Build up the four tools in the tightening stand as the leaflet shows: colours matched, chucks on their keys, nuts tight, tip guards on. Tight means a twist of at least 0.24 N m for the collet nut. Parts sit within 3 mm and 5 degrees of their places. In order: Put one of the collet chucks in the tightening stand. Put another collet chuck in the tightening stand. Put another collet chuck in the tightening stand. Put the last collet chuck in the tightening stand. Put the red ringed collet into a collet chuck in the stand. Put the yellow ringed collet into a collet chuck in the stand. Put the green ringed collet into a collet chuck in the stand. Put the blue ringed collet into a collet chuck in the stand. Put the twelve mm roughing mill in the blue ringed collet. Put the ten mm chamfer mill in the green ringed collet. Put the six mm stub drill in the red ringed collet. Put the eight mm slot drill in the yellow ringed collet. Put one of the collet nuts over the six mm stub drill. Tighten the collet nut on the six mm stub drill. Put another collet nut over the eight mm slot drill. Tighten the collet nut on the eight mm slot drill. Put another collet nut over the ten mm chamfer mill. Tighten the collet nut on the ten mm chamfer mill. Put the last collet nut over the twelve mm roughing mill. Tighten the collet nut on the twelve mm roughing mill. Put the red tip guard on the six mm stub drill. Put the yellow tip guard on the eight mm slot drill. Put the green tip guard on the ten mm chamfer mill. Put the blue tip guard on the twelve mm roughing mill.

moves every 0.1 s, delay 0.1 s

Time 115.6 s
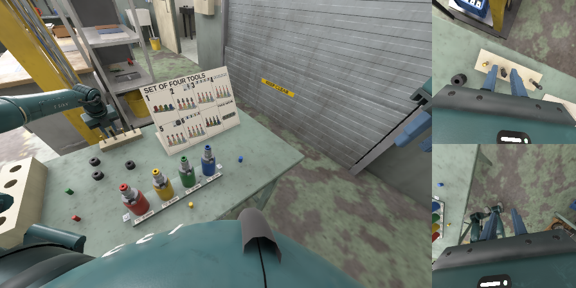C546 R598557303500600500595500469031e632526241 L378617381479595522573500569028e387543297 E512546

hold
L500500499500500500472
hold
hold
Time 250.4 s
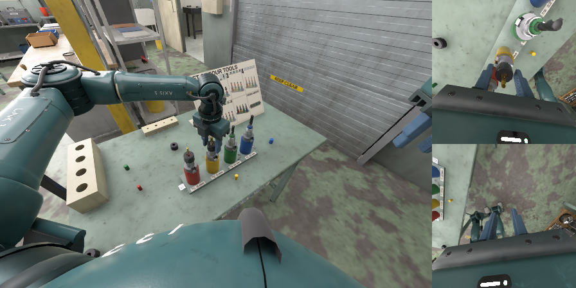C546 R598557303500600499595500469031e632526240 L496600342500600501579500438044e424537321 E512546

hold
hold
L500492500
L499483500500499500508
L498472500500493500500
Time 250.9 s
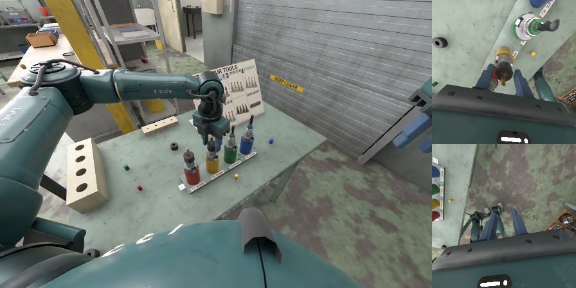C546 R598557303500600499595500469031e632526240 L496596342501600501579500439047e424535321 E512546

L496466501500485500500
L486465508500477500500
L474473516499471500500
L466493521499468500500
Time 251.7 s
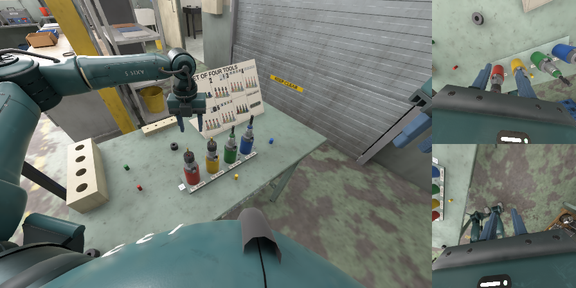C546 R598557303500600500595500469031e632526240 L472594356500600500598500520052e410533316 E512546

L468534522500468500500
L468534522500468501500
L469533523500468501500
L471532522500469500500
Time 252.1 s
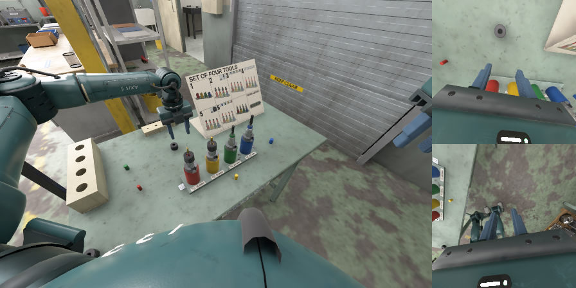C546 R598557303500600500595500469031e632526240 L460607364500600500581500558052e407539314 E512546

L473532519500472500500
L478529515501476500500
L484525511501481500500
L490520507501485500500
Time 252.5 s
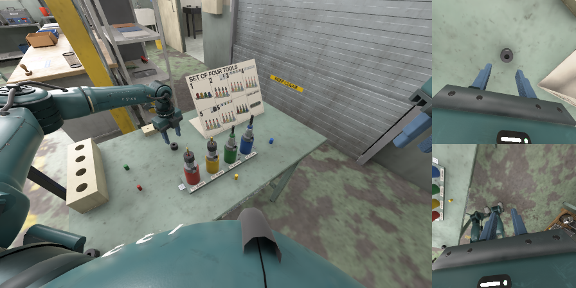C546 R598557303500600500595500469031e632526240 L451619371500600500555500584052e407545314 E512546

L495517504500489500500
L498512502500493500500
L499507501500496500500
L500503501500498500500
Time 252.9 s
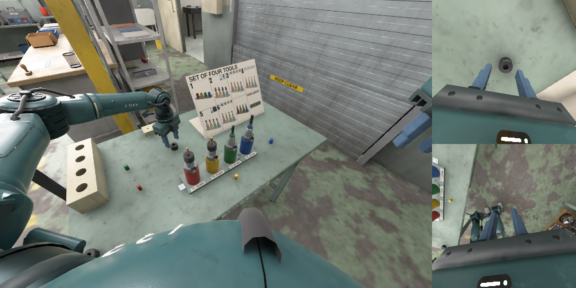C546 R598557303500600500595500469031e632526240 L449625372500600500544500590052e408548314 E512546

hold
L500500500
hold
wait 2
L501507502501500500500
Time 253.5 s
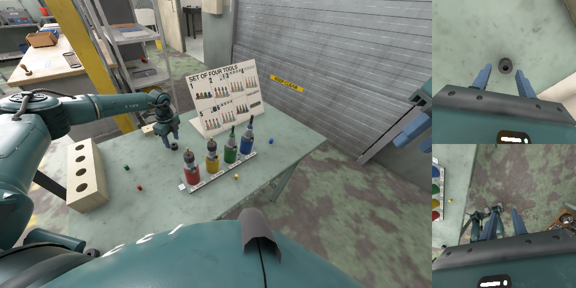C546 R598557303500600499595500469031e632526240 L449625372500600500544500590052e408548314 E512546

L502514503
L501517502
L500516500
L500513500
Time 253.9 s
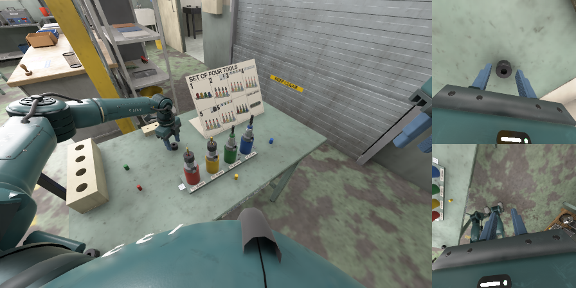C546 R598557303500600499595500469031e632526240 L450632372500600500543500590052e410551315 E512546

L500509500
hold
L500501500
L500500500500500500472
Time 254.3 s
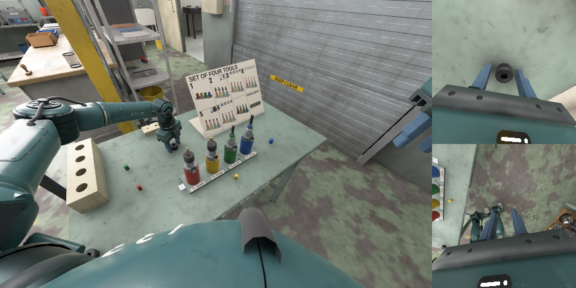C546 R598557303500600500595500469031e632526240 L450634373500600500543500590052e410552315 E512546

hold
hold
hold
hold
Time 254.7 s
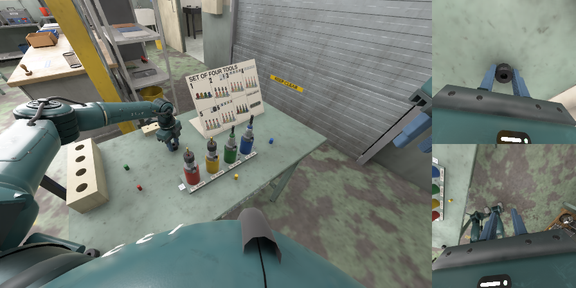C546 R598557303500600499595500469031e632526240 L449634373500600500543500590033e410552315 E512546

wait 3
L500495500
L500490500
L500488501
L500489500
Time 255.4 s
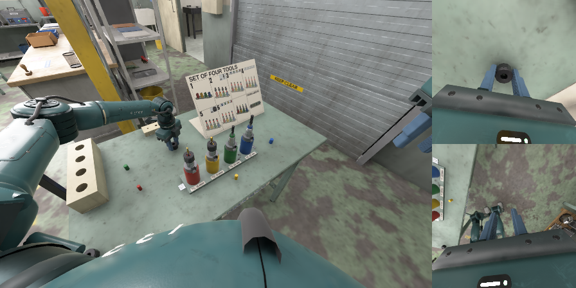C546 R598557303500600499595500469031e632526240 L450631373500600501544499590033e410551315 E512546

L500492500
L500494500
hold
hold
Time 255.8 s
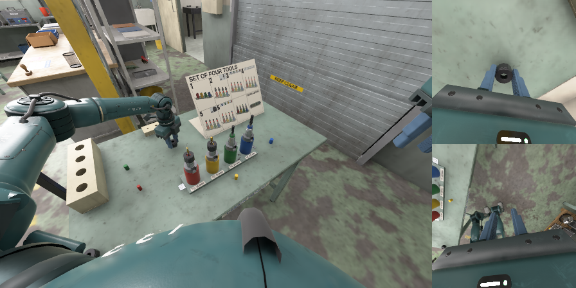C546 R598557303500600499595500469031e632526240 L450628373500600500543500590033e409550314 E512546

hold
B500499501
B501497503
B503494507
B505491510
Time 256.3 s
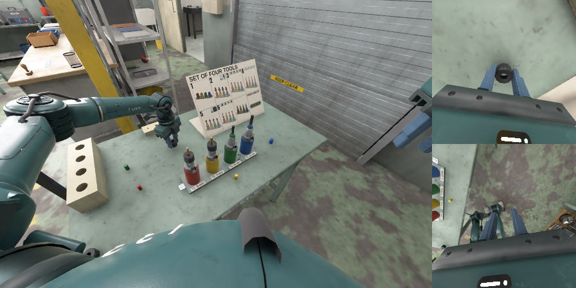C546 R598557303500600500595500469031e632526241 L450628373500600500543500590033e409550314 E512546

B507487514
B508484517
B510481521
B511479524
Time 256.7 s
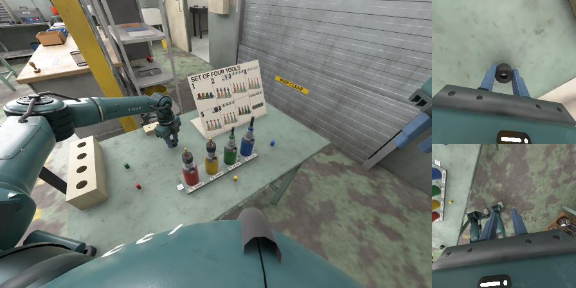C546 R598557303500600499595500469031e633526242 L450628373500600500543500590033e409550314 E512546

B513476527
B514474529
B515471532
B517469534
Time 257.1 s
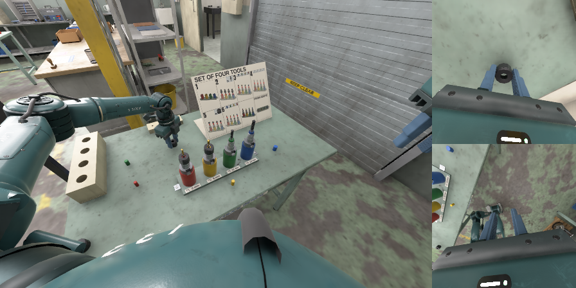C546 R598557303500600499595500469031e633526242 L450628373500600500543500590033e410550314 E512546

B518467537
B519466539
B519464540
B520463541
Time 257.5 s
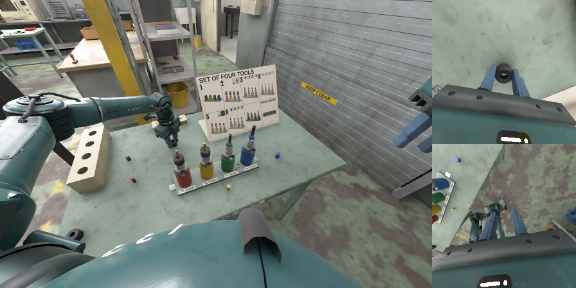C546 R598557303500600499595500469031e632526240 L450628373500600500543500590033e409550314 E512546

B521462542
B521462543
B521461544
B521461544
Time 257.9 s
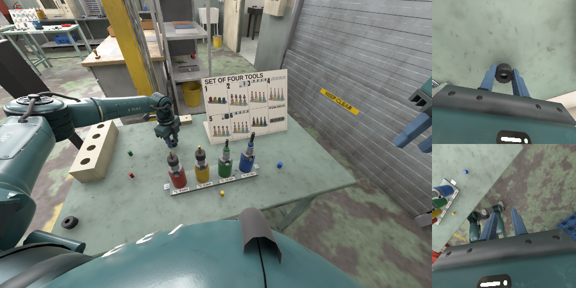C546 R598557303500600499595500469031e632526240 L450628373500600500543500590033e409550314 E512546

B522461544
B522461543
B521462543
B520463542
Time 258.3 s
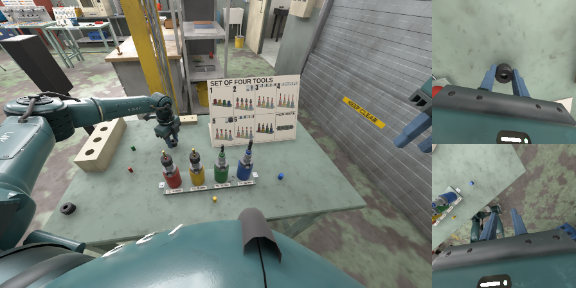C546 R598557303500600499595500469031e632526240 L450628373500600500543500590033e409550314 E512546

B519464540
B519465538
B518467537
B517469535
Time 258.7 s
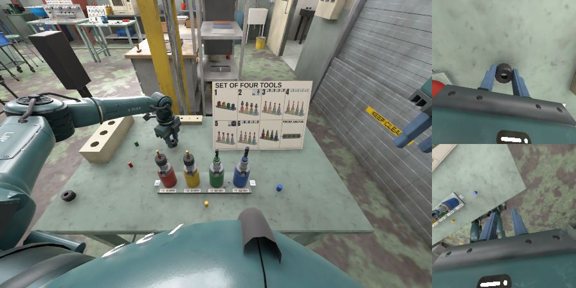C546 R598557303500600499595500469031e632526240 L449628373500600500543500590033e409550314 E512546

B515471533
B514474530
B513476527
B511478524
